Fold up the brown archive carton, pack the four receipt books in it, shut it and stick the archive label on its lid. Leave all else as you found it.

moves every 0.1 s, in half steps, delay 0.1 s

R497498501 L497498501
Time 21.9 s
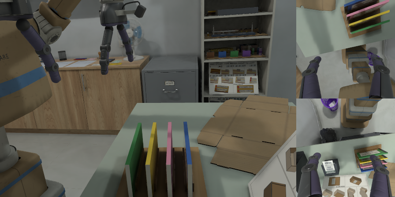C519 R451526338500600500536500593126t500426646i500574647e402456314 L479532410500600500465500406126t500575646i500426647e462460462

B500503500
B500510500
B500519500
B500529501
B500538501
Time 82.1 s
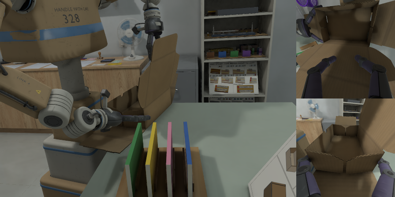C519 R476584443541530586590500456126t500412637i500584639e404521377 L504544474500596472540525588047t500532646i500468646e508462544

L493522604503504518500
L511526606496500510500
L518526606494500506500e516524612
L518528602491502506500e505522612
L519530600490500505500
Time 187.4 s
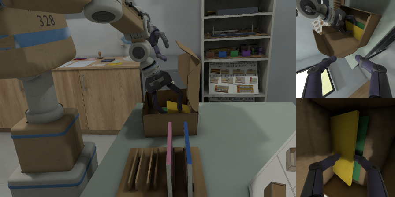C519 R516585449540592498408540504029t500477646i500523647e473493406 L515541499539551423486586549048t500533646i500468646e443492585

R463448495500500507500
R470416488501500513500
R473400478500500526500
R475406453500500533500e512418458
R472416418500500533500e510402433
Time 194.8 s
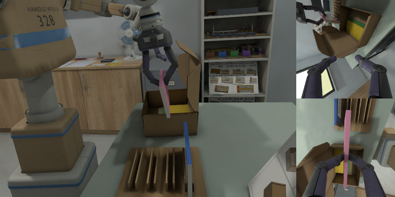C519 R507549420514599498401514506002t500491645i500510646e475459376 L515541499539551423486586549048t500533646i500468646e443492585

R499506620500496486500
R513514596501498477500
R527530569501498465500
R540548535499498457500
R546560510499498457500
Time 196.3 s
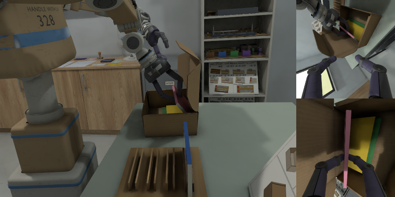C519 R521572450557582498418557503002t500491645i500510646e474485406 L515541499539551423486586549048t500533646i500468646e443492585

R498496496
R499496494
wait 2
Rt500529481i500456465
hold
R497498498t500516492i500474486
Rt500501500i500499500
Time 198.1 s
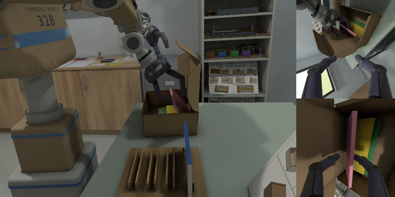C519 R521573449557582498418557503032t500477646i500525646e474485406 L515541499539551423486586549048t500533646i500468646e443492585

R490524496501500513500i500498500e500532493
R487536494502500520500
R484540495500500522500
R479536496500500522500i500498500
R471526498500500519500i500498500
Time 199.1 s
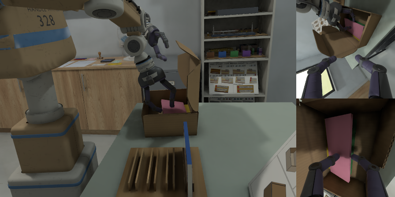C519 R509579449535594499406535504029t500476646i500522647e474491403 L515541499539550423486586549048t500533646i500468646e443492585

R475416451500500533500e514422456
R471424422501500532500e510410433
R476442404501500524500e507428419
R490464401500502519500
R506482404499502513500
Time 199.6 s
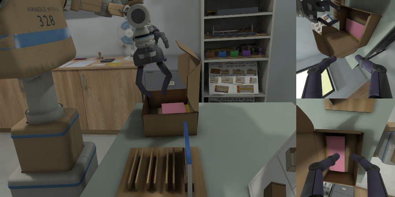C519 R502562433513599500401513504030t500477646i500523647e477471388 L515541499539550423486586549048t500533646i500468646e443492585

R516494408499502509500
R521498411500504504500
R525500409500504504500
R523498412500502504500
R523496415500502504500
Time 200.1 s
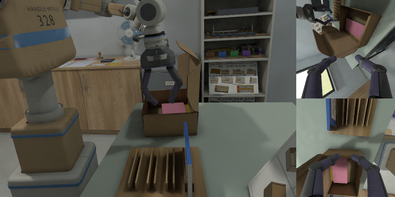C519 R507561409506600500400506506030t500477646i500523647e476469369 L515541499539551423486586549048t500533646i500468646e443492585

R523496415500504504500
R523500412
R524502411500502504500
R524500411500502504500
R524498413501504503500
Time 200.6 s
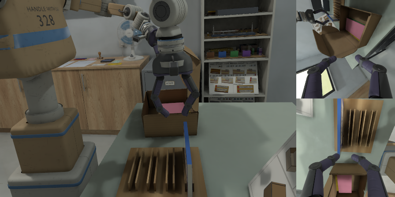C519 R514561387502600500400502508030t500477646i500523647e473470357 L515541499539551423486586549048t500533646i500468646e442492585

R521496414501504503500
R515496431
R506498464
hold
hold
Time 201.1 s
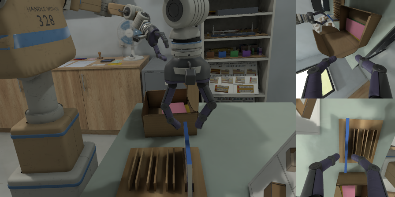C519 R518561372500600500401500510030t500477646i500523647e471470352 L515541499539551423486586549048t500533646i500468646e442492585

hold
hold
hold
R496498502
hold
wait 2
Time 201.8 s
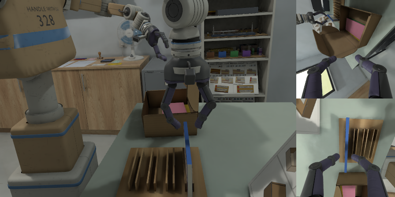C519 R518561372500600500401500510030t500477646i500523647e472470352 L515541499539551423486586549048t500533646i500468646e442492585

R494520498t500504499i500494499
R494542498t500515495i500479492
R497546498t500507498i500490497
R499536497t500516494i500477490
R498530499500502500500t500494503i500510504
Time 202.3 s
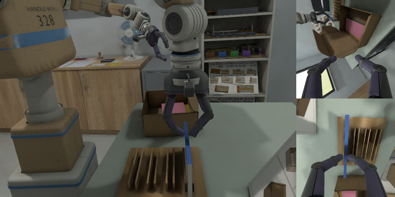C519 R518568372500600500401500510006t500487643i500509642e472474353 L515541499539551423486586549048t500533646i500468646e443492585

R497530498t500492503i500513505
R493530496t500490504i500516507
Rt500496502i500508503
Rt500499501i500501501
Rt500501500
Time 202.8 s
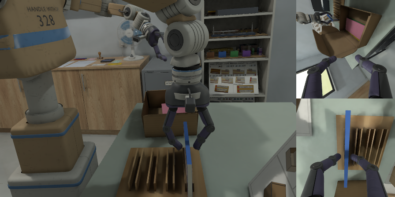C519 R518574372499600500401499511025t500479646i500521647e473479354 L515541499539551423486586549048t500533646i500468646e443492585

Ri500498499
hold
hold
Rt500506500i500495500
hold
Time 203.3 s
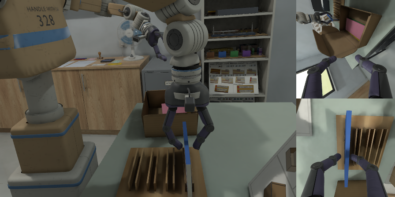C519 R518574372500600500401500511022t500480646i500519646e473478354 L515541499539551423486586549048t500533646i500468646e442492585

Rt500506499
Rt500506500i500495500
Rt500506500i500495500
Rt500505500i500495500
Rt500505498i500493497
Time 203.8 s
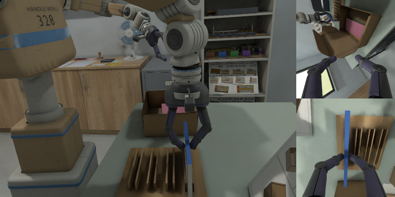C519 R518574372500600500401500511007t500489646i500513647e473478354 L515541499539551423486586549048t500533646i500468646e442492585

Rt500517491i500474486
Rt500528482i500460472
Rt500531478i500456465
Rt500531479i500456466
hold
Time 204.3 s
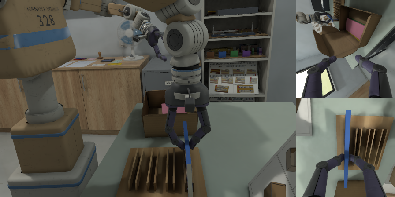C519 R518574372500600500401500511002t500492645i500511646e473478354 L515541499539551423486586549048t500533646i500468646e442492585

hold
R496478500
R496456500
R494426501
R492408505
R489400517500498500500
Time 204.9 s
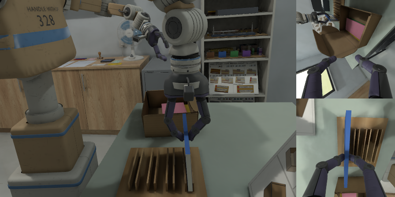C519 R518567372500600500401500511002t500492645i500511646e472474352 L515541499539551423486586549048t500533646i500468646e442492585

R484414525500498500500
R487448520
R493478507500500500500
hold
hold
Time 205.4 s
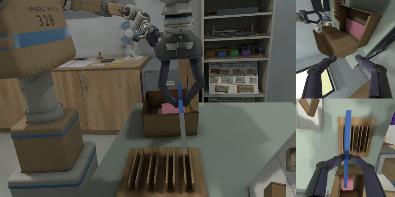C519 R516550376501600500401501510002t500492645i500511646e470464351 L515541499539551423486586549048t500533646i500468646e443492585

R486496548500498496500e505484522
R473496599499498490500e510478540
R464494627498496489500
R465494625499496490500
R464494624502496489500
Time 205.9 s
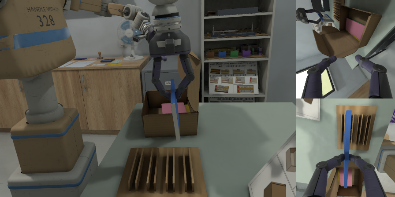C519 R512550392506600499401506509002t500492645i500511646e471461357 L515541499539551423486586549048t500533646i500468646e442492585

R465494622500498488500
R472494622500498488500e511488597
R480494627500496488500e504484616
R489498628500496488500e498494619
R495504620501496487500e492510616
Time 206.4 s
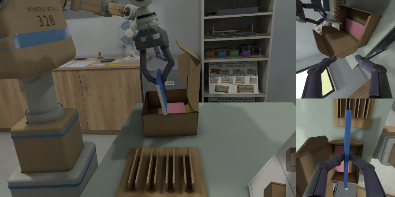C519 R505549425516599498401516506002t500492645i500511646e475458380 L515541499539551423486586549048t500533646i500468646e443492585

R507514604501496479500
R522522581500498469500
R540538545500498460500t500529481i500455466
R549550512498500454500e504564531
R546562494500500460500e510578514
